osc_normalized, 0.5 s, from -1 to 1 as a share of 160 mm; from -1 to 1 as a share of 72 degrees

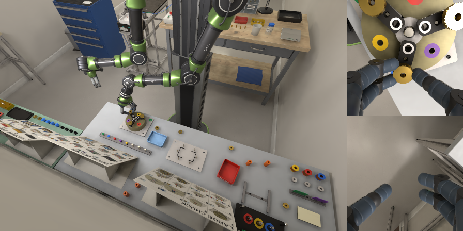R 276 -579 962, -1 0 -100, 64 77 0, 34, tips 0 -26 146, 12 25 147, -12 25 146. L 361 -208 943, 0 0 -100, 95 -31 0, 16, tips 0 16 145, 12 -16 147, -12 -17 146. Base. Camera 762 405 1808, -48 -32 -81, -50 86 -4

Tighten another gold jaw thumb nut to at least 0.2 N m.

[0.000, 0.000, 0.000, 0.000, 0.000, 0.000, 0.46, 0.000, 0.000, 0.000, 0.000, 0.000, 0.000, 0.000, 0.000, 0.000, 0.001, -0.003, -0.002, -0.004, 0.000, -0.288, 0.98, 0.000, 0.000, 0.000, 0.000, 0.000, 0.000, 0.000, 0.000, 0.000, 0.000, 0.000, 0.000]
